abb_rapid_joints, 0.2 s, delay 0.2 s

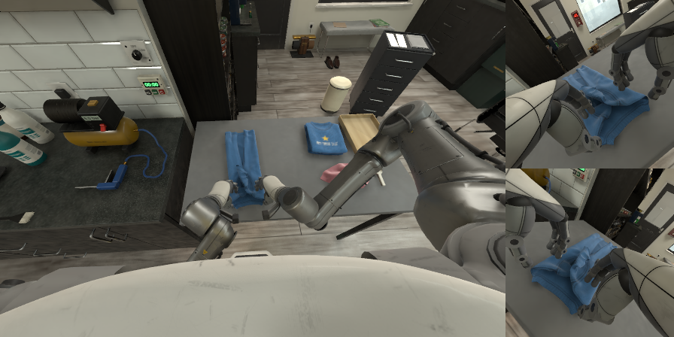R joints 66 42 -127 133 -15 -77 130, 396 -55 56, 7 18 -98, 95 28 12, 43, tips 14 21 134, 25 80 136, 7 80 136, -12 81 131. L joints -13 12 -47 133 -20 -74 37, 388 62 56, 10 -17 -98, -98 14 -12, 43, tips 14 -21 134, 25 -80 135, 7 -80 135, -11 -81 131. Torso joints 815. Base. Camera 123 -4 680, 54 -3 -84, -5 -100 0
T_ROB_R: MoveAbsJ [66.3,41.8,-127.1,133.3,-15.3,-77.0,130.0], vmax, fine, tool0;
T_ROB_R: g_MoveTo 43.1;
T_ROB_R: Set_thumb [13.7,20.9,134.4];
T_ROB_R: Set_index [25.1,80.0,135.6];
T_ROB_R: Set_middle [6.6,80.4,135.7];
T_ROB_R: Set_ring [-11.6,81.0,131.1];
T_ROB_L: MoveAbsJ [-12.9,11.9,-47.2,132.6,-19.9,-74.2,37.0], vmax, fine, tool0;
T_ROB_L: g_MoveTo 42.7;
T_ROB_L: Set_thumb [13.7,-21.3,134.3];
T_ROB_L: Set_index [25.0,-80.3,135.3];
T_ROB_L: Set_middle [6.6,-80.1,135.4];
T_ROB_L: Set_ring [-11.4,-80.7,131.4];
Set_torso [815.4];
Set_base [0.0,0.0,0.0];

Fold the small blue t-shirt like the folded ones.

T_ROB_R: MoveAbsJ [66.1,41.5,-126.9,132.9,-15.2,-76.7,130.0], vmax, fine, tool0;
T_ROB_R: g_MoveTo 42.8;
T_ROB_R: Set_thumb [13.3,20.8,134.4];
T_ROB_L: MoveAbsJ [-13.0,12.1,-47.0,132.3,-19.7,-73.7,37.0], vmax, fine, tool0;
T_ROB_L: g_MoveTo 42.5;
T_ROB_L: Set_thumb [13.4,-21.2,134.3];
T_ROB_L: Set_ring [-11.4,-80.3,131.3];
Set_base [-0.2,0.0,0.0];
